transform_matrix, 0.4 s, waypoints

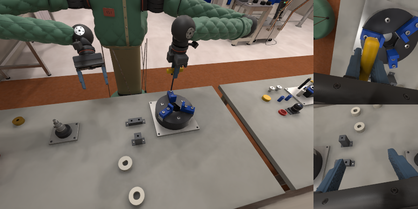R 652 -70 230, 75 22 -62, 28 -96 0, 80. L 590 284 224, 0 0 -100, 98 18 0, 17. Camera 1131 113 648, -64 12 -76, 11 99 6
right matrix: 0.599 0.277 0.752 0.652 0.174 -0.961 0.216 -0.070 0.782 0.001 -0.623 0.230; gripper: 0.080
left matrix: -0.183 0.983 0.004 0.590 0.983 0.183 -0.004 0.284 -0.004 0.003 -1.000 0.224; gripper: 0.017

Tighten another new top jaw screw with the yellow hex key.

left matrix: 0.179 0.984 0.008 0.590 0.984 -0.179 -0.002 0.284 0.000 0.008 -1.000 0.221; gripper: 0.000
